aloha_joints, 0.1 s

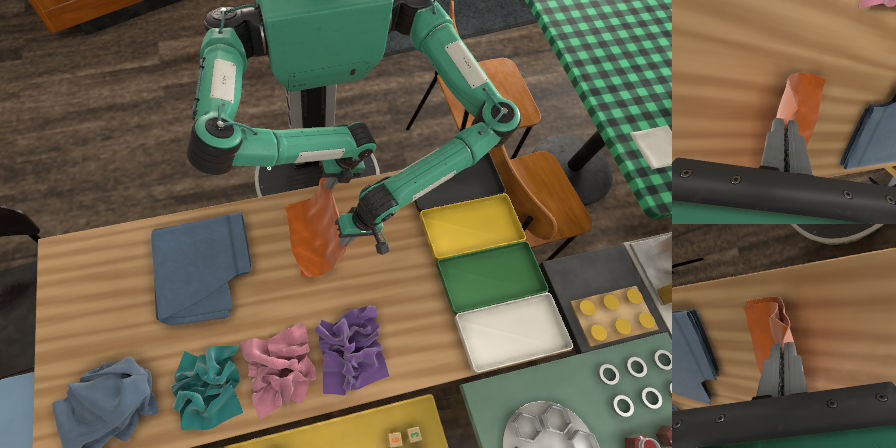R joints 104 13 -114 117 -84 85 -80, 417 -62 140, 0 -35 -94, 0 94 -35, 2. L joints 84 18 -92 89 -89 67 70, 596 -63 139, 0 -34 -94, 0 -94 34, 2. Torso joints 644. Base. Camera 1034 -239 1293, -39 13 -91, 25 97 3
[1.470, 0.308, -1.606, 1.549, -1.547, 1.171, 1.216, 0.02, 1.815, 0.233, -1.998, 2.050, -1.461, 1.485, -1.400, 0.02, 0.644, 0.000, 0.000, 0.000]

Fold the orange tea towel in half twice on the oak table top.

[1.419, 0.383, -1.594, 1.593, -1.561, 1.098, 1.171, 0.03, 1.783, 0.138, -2.018, 1.973, -1.449, 1.523, -1.383, 0.03, 0.644, 0.000, 0.000, 0.000]
